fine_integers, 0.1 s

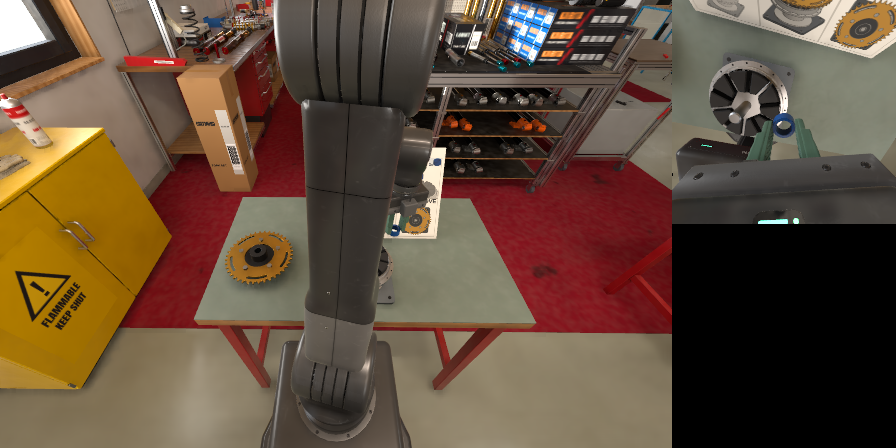R 393 -151 200, 0 0 -100, 30 -95 0, 28. Base. Head 0 45. Camera -88 0 693, 71 0 -71, 0 -100 0
39266,-15150,19991,31016,4768,-16,2815,0,0,0,16,7859

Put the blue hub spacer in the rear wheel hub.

38192,-10877,20466,31091,4792,-20,1828,13,-1,0,7,7857
